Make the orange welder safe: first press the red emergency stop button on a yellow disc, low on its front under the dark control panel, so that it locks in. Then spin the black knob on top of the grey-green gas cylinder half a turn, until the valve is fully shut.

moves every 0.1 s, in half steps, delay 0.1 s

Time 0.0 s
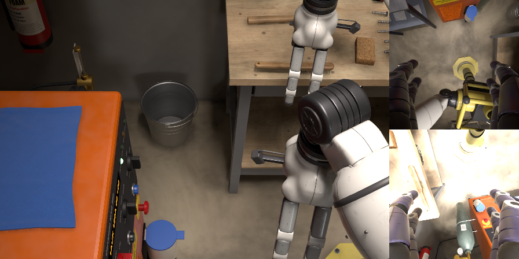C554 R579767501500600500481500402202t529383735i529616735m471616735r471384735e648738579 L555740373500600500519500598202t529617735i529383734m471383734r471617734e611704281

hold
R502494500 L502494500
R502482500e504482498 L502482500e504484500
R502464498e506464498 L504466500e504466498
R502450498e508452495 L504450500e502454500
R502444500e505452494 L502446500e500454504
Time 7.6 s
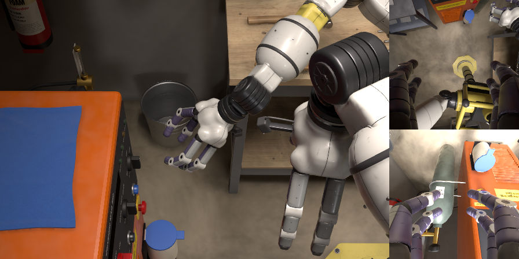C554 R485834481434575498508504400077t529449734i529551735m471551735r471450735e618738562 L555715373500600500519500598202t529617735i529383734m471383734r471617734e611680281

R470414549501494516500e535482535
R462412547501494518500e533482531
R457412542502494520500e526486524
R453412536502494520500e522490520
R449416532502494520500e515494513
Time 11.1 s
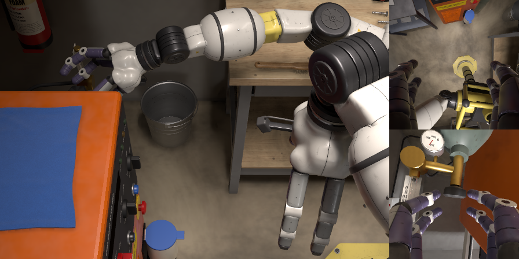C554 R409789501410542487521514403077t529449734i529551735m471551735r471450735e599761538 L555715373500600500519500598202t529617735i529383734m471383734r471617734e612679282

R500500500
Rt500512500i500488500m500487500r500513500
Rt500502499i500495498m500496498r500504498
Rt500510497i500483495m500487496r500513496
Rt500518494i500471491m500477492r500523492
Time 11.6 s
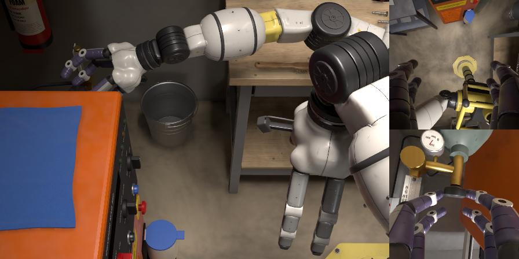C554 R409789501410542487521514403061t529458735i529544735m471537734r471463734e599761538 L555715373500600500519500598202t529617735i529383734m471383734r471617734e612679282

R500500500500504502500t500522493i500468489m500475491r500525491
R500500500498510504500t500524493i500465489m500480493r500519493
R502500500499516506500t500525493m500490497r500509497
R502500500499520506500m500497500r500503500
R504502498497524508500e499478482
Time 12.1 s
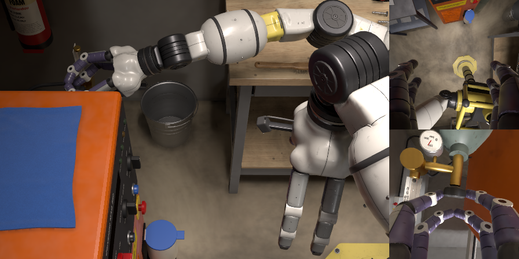C554 R409789501408538493512513402058t529459734i529542734m471511726r471488725e600757538 L555715373500600500519500598202t529617735i529383734m471383734r471617734e612679282

R502502498497524508500
R502502498497526508500e490508477
R502502496497534512500
R501504494497544516500e479530438
R501502490500550522500e468554410
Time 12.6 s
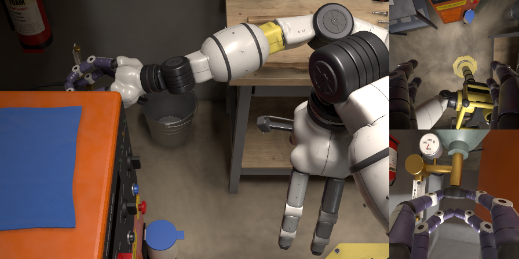C554 R409789501406529516487511401057t529460735i529542734m471511726r471488726e599756532 L555715373500600500519500598202t529617735i529383734m471383734r471617734e612680282

R501500488500550522500e463588395
R501500490500540520500e469594398
R501502494501530514500e479572413 Le498502500
R502502498503518510500
hold
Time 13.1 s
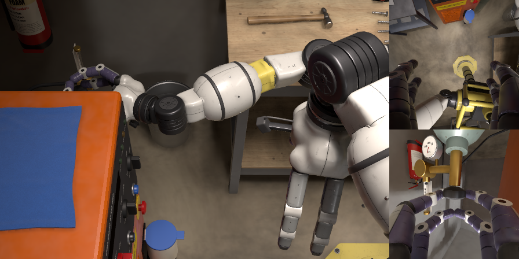C554 R410789501413518545455508411057t529459735i529541734m471511726r471489726e592773512 L555714373500600500519500598202t529617735i529383734m471383734r471617734e611681282

hold
hold
R500500500498502502500
hold
R500500500498498500500t500514496i500481495
R502500500498492498500t500501500i500498500m500499500r500501500
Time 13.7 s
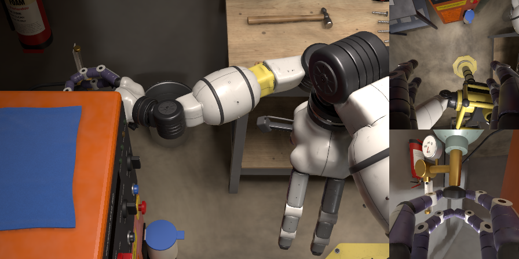C554 R410789501413516547454507412057t529459735i529541734m471511726r471489726e591774509 L555715373500600500519500598202t529617735i529383734m471383734r471617734e611680282

R504498502497480492500t500498500i500502500m500502500r500498500
R506496505499464484500t500496500i500503500m500504501r500496501e524464620
R507494509498452480500t500492500i500508500m500517503r500483503
R503494512498448478500t500487499i500515500m500530506r500470506
R499498508498450478500t500493499i500511500m500530506r500470506e529472584
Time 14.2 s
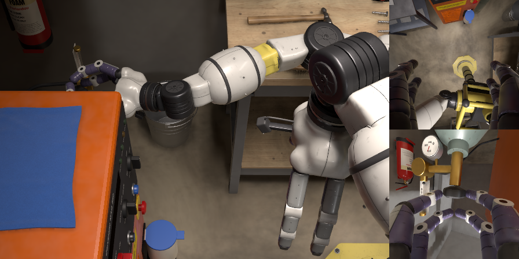C554 R411788501407524527475511404067t529454735i529546735m471517727r471483727e595768530 L555715373500600500519500598202t529617735i529383734m471383734r471617734e611680281

R494496504500458482500t500500499i500503500m500522505r500478505e518480547
R494494504501466486500t500504500i500496500m500511502r500489502
R492498505501470488500i500495500m500506501r500494501
R492500505501474490500
R492500501501480492500
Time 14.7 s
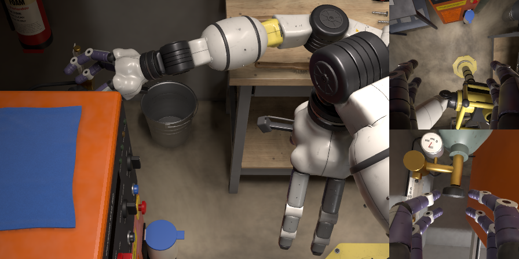C554 R409789501408538496510514401078t529449734i529552735m471549734r471451734e599765541 L555715373500600500519500598202t529617735i529383734m471383734r471617734e611680281

R496498498502488496500
hold
hold
hold
Rt500509500i500490499m500491500r500509500
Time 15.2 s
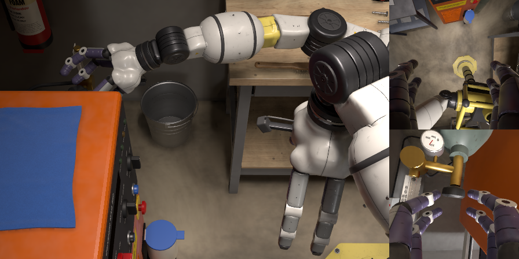C554 R409789501410542487520514403077t529449734i529551735m471550734r471450734e598768539 L555715373500600500519500598202t529617735i529383734m471383734r471617734e611680282

Rt500512500i500488499m500489500r500511500
Rt500512500i500488500m500489500r500511500
Rt500501500i500501500m500489500r500511500
R500500500t500506498i500491498m500494498r500506498
Rt500514496i500479494m500485495r500515495
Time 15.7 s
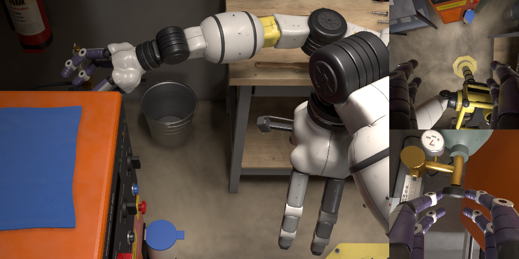C554 R409789501410542487520514403061t529458735i529544735m471538734r471462734e598768539 L555715373500600500519500598202t529617735i529383734m471383734r471617734e611680282

Rt500522493i500467490m500477491r500523491
hold
R500500500498502500500t500525492i500466489m500485495r500515495
R502500500498508502500t500525493m500494499r500506499
R502502500499516506500i500466490
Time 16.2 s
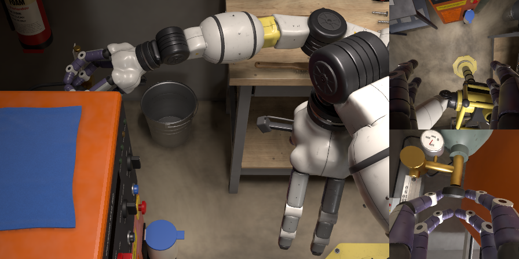C554 R409789501410542488520514403058t529459734i529542734m471513725r471487725e598768539 L555715373500600500519500598202t529617735i529383734m471383734r471617734e611680282

R504502498497522508500
R504502498497526510500e500494496
R502502496497530512500
R502504496495536514500
R501504494496544518500
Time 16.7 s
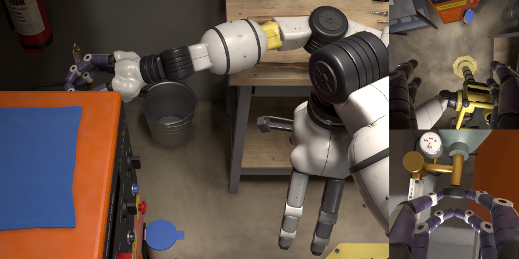C554 R409789501406534504500512401058t529460735i529542734m471512726r471488726e599766539 L555715373500600500519500598202t529617735i529383734m471383734r471617734e611680282

R501504492498550520500
R501504490500552522500
R499502490502544520500
R499502492501532514500
R500500496501520508500
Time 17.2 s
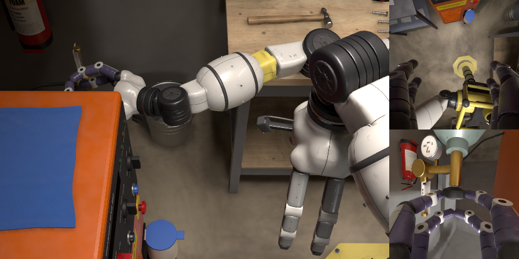C554 R410789501410519539461508408057t529460735i529542734m471512726r471488726e593772518 L555715373500600500519500598202t529617735i529383734m471383734r471617734e611679282

hold
R500500500 L500500502
hold
Rt501522493i499470491r500501500 L500500500
R500500500498498500500t500510497i500486497m500499500
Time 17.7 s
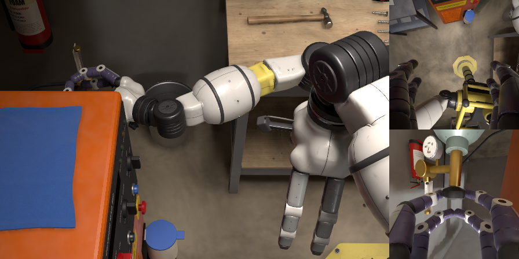C554 R410789501413516547454507411057t529459735i529542734m471512726r471488726e592774509 L555715373500600500519500598202t529617735i529383734m471383734r471617734e611680282

R502498500498490498500t500499500i500500501m500501500r500499500
R504496502497476492500t500497500i500502500m500503500r500498500
R508496505497460484500t500496500i500504499m500505500r500495500
R507494509498450478500t500489499i500513499m500525504r500475504e533464634
R501492512498448478500t500488500m500530507r500469507e533466608
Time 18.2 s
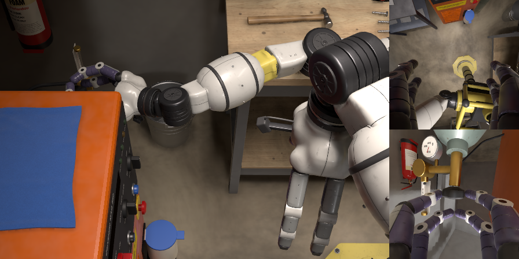C554 R411789501408522533469510406063t529455735i529544734m471514726r471486726e594770525 L555715373500600500519500598202t529617735i529383734m471383734r471617734e611680281

R495494508500452480500t501495500i500506501m500528507r500472507
R495496506501460484500t501502500i500498500m500517504r500483504
R492496505501468486500i500496500m500509502r500492502
R493496507501472488500r500495501
R494498502501476492500
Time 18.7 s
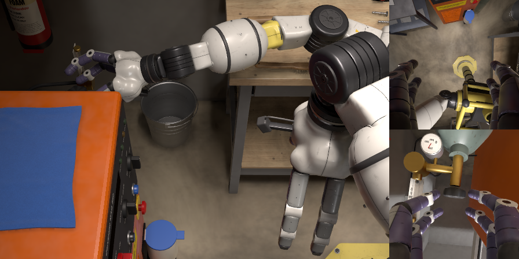C554 R410789501407537499507514401078t530449735i529552734m471548734r471452734e599765540 L555715373500600500519500598202t529617735i529383734m471383734r471617734e611680281

R494500502501482494500m500501500
R496500500500490498500m500501500
hold
hold
hold
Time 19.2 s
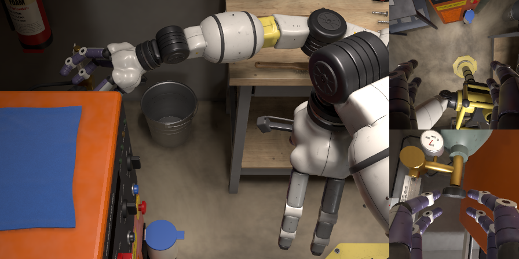C554 R409789501410542486521514403077t530449735i529551734m471550734r471450735e598768539 L555715373500600500519500598202t529617735i529383734m471383734r471617734e611680282

Rt500507500i500493500m500493500r500507500
Rt500512500i500488500m500488500r500512500
Rt500512500i500488500m500488500r500512500
Rt500512500i500488500m500488500r500512500
Rt500504498i500493498m500496498r500504498
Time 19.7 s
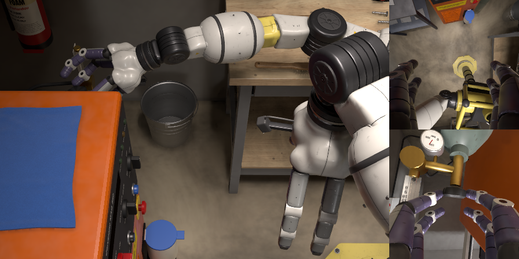C554 R409789501410541487521514403061t530458735i529544735m471540734r471460735e598768540 L555715373500600500519500598202t529617735i529383734m471383734r471617734e611680282

Rt500512495i500481494m500487495r500514495
Rt500520492i500469489m500478491r500522491
Rt500522493i500469490m500478492r500522492 L500500500
R500498500500502500500t500525493i500467490m500483495r500516495
R502500500500508502500m500493499r500507499
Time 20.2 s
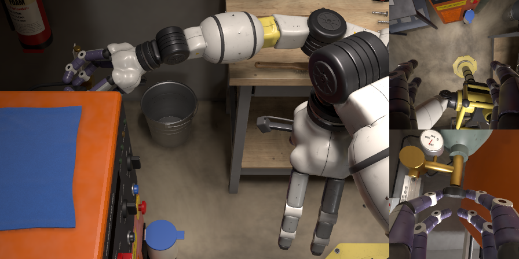C554 R408789501410541487521514403058t530459734i529542734m471517727r471483727e598768539 L555715373500600500519500598202t529617735i529383734m471383734r471617734e611680282

R502500500498514504500r500502500
R504502498497522508500m500499500
R504502498497526510500e498494496
R504502496497528510500
R504504496497534512500
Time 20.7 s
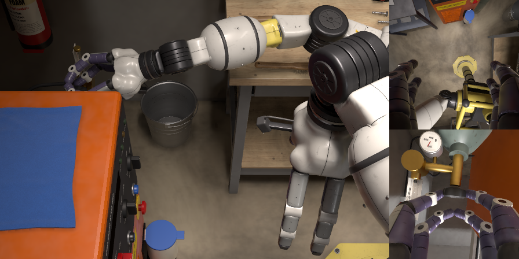C554 R409789501407536499506512401058t529459735i529542734m471512726r471488726e599766540 L555715373500600500519500598202t529617735i529383734m471383734r471617734e611680282

R503504494497542516500
R503504492498550520500
R501504490500554522500
R501502490502546520500
R501502492501534516500
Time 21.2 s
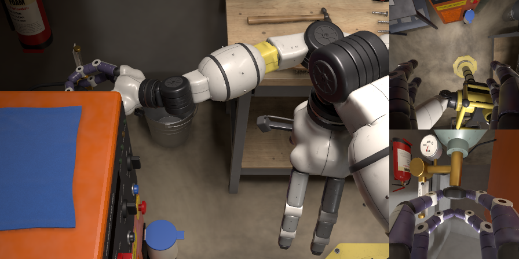C554 R410789502408522532469509405057t529460735i529542734m471512726r471488726e594770524 L555715373500600500519500598202t529617735i529383734m471383734r471617734e611680282

R502500496501522510500
L500500500
hold
hold
hold
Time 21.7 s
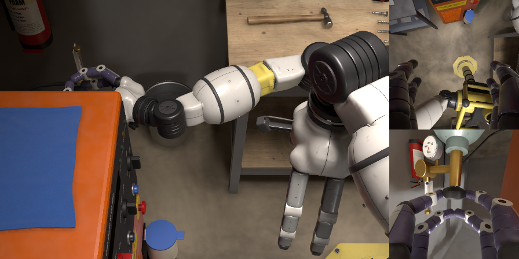C554 R410789501413516547454507411057t529459735i529542734m471512726r471488726e591774509 L555715373500600500519500598202t529617735i529383734m471383734r471617734e611680282

hold
hold
R502498500
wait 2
R502498500498496500500t500512497i500483496r500501500
R504496502498486496500t500499500i500499500m500499500r500501500
R508494503497470488500t500498500i500502500m500502500r500498500
R508494505496456480500t500495500i500503499m500505500r500496500e531460634
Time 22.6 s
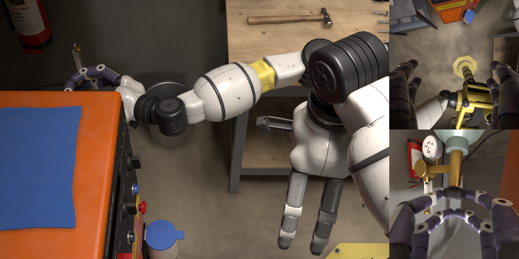C554 R410789501411517543458508410059t530459735i529543735m471512726r471488726e592773515 L555715373500600500519500598202t529617735i529383734m471383734r471617734e611680282

R505492512498448476500t500491500i500510500m500520504r500480504e535460628
R499494510500448476500t500487500i500513500m500530507r500470507e534472597
R497498506500456482500t500494500i500507500m500529507r500471507e523480562
R495496506501464486500t500501500i500499500m500520504r500480504
R493498507501468486500m500511502r500490502
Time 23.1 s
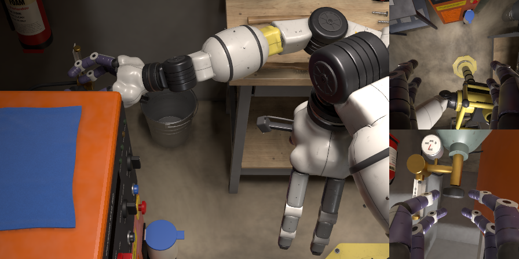C554 R411789501406533508496513401084t530446735i529555735m471539733r471461733e599765539 L555715373500600500519500598202t529617735i529383734m471383734r471617734e611680281

R492498505501472488500t500502500r500495501
R492500503501476492500
R494500500500484494500r500498500
Rm500501500
R500500500500498500500
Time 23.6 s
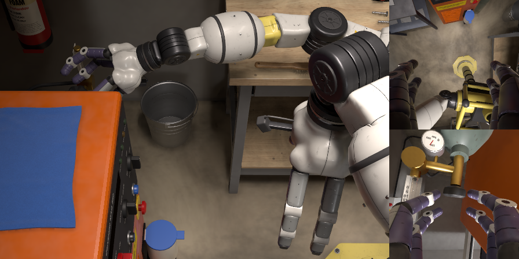C554 R409789501410542487520514403076t530449735i529551735m471550734r471450735e599767539 L555715373500600500519500598202t529617735i529383734m471383734r471617734e611680282

R500502500
L500500500
Rt500511500i500489500m500489500r500511500
Rt500513500i500488500m500488500r500512500
Rt500513500i500488500m500488500r500512500
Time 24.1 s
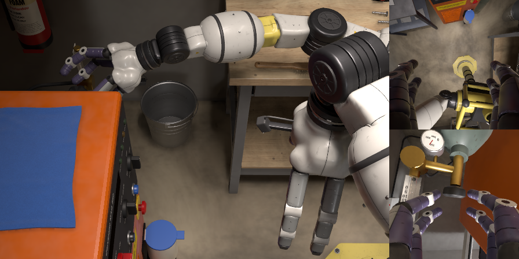C554 R409789501410542487521514403072t530451735i529549735m471549734r471451734e598767539 L555715373500600500519500598202t529617735i529383734m471383734r471617734e611680282

Rt500502499i500499499m500499500r500501500
Rt500508497i500488497m500493498r500507498
Rt500516495i500475493m500482494r500518494
R500500500t500523492i500466489m500472490r500528490
Rt500523493
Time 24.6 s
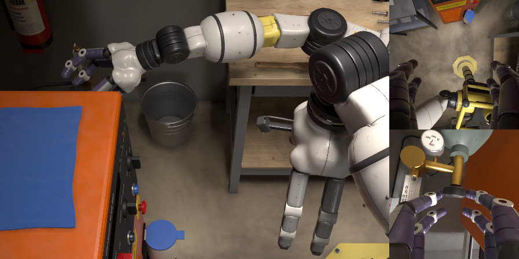C554 R409789501410542487521514403059t530459735i529543735m471533732r471467732e598767539 L555715373500600500519500598202t529617735i529383734m471383734r471617734e611680282

R500500500500504502500t500526492i500465489m500486496r500514496
R502500500498510504500m500496500r500505500
R502502500497516506500r500502501
R504502498497522508500e500488500
R504502498497528510500
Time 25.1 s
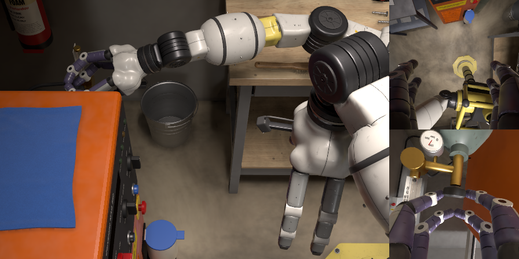C554 R409789501408539492514513402058t529459734i529542734m471512726r471488726e599766540 L555715373500600500519500598202t529617735i529383734m471383734r471617734e611680282

R504502496497530510500e492504481
R504504496497538514500
R503504494498546518500
R501504492498550522500
R501504492500550522500
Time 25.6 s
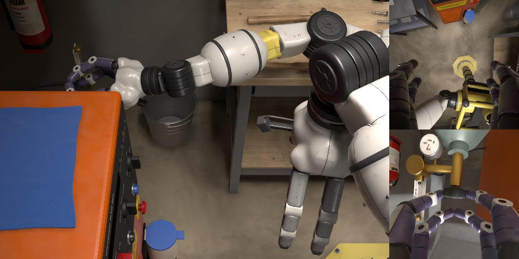C554 R410789501406528519484510402057t529460735i529542734m471512726r471489726e597767534 L555715373500600500519500598202t529617735i529383734m471383734r471617734e611680282

R501502492501544518500
R500500494501532514500
R500500498501518508500
hold
hold
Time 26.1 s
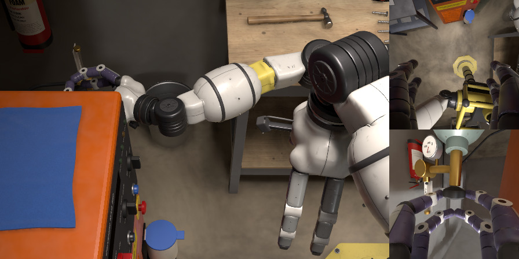C554 R410789501412516546455507411057t529460735i529542734m471512726r471489726e592774511 L555715373500600500519500598202t529617735i529383734m471383734r471617734e611680282

hold
R502498500498496500500t500521494i500470492
R504496500498486496500t500509498i500487498m500499500r500501500
R506496503497470488500t500499500i500501500m500501500r500499500
R508494505497458482500t500497500i500502499m500503500r500497500e529462628
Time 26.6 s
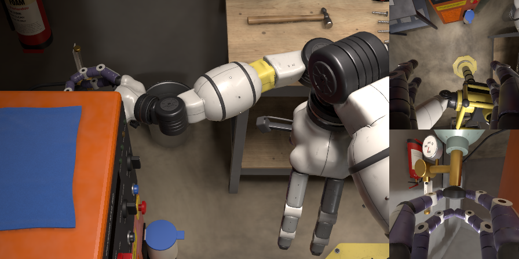C554 R410789501411517543458508410058t529460735i529543735m471512726r471489726e592773515 L555715373500600500519500598202t529617735i529383734m471383734r471617734e611680282

R507494507498450478500t500495500i500503499m500505500r500495500e534458624
R501494510500448476500t500486500i500513499m500527505r500472505
R495498508500454480500i500512500m500531507r500469507
R493496507501462486500t500495500i500505500m500528506r500472506
R492496505501468488500t500503500i500497500m500515503r500485503
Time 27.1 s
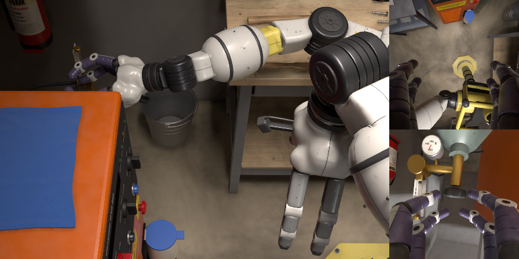C554 R411789501406533508496513401082t529446735i529554734m471534731r471466731e599765539 L555715373500600500519500598202t529617735i529383734m471383734r471617734e611680281

R492496505501472488500m500507502r500492502
R494498500501476490500m500504501
R496500498501484494500
R498500500500492498500r500499500
R498500500m500501500r500499500
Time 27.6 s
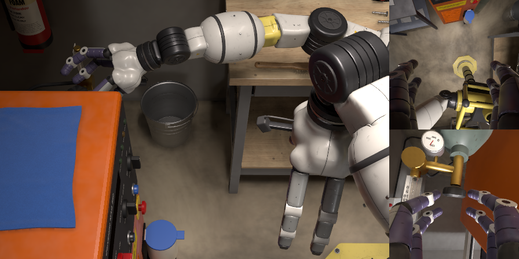C554 R409789501410542488520514403077t529449735i529551735m471550734r471450735e598767539 L555715373500600500519500598202t529617735i529383734m471383734r471617734e611679282

hold
hold
hold
hold
R500502500
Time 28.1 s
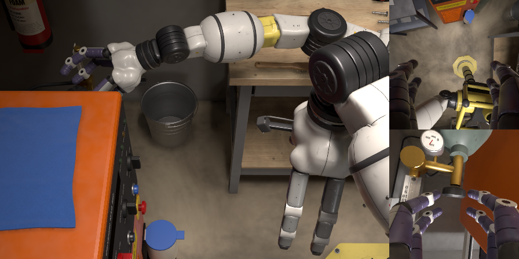C554 R409789501410542487521514403077t529449735i529551735m471550734r471450735e598768539 L555715373500600500519500598202t529617735i529383734m471383734r471617734e611679282

hold
hold
hold
Rt500511500i500489500m500489500r500511500
Rt500513500i500488500m500488500r500512500
Rt500513500i500488500m500488500r500512500
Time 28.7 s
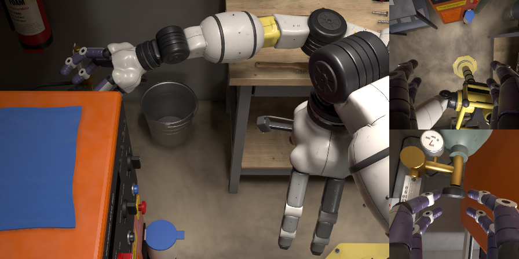C554 R409789501410542487521514403073t529451735i529549735m471549734r471451735e598768539 L555715373500600500519500598202t529617735i529383734m471383734r471617734e611679282

Rt500502500i500499500m500499500r500501500
Rt500508497i500488497m500493498r500508497
R498500498t500516495i500476493m500482494r500519494
Rt500523492i500467489m500472490r500528490
hold
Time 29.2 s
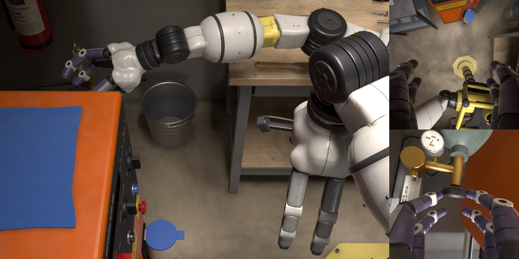C554 R409789501410542487521514403059t529459735i529543735m471533732r471468732e598768539 L555715373500600500519500598202t529617735i529383734m471383734r471617734e611679282

R500500500500504502500t500526492i500465489m500486495r500514495
R502500500498510504500m500495499r500505499
R502502498499516506500m500498501
R504502498497522508500
R504502496497528510500e499494492
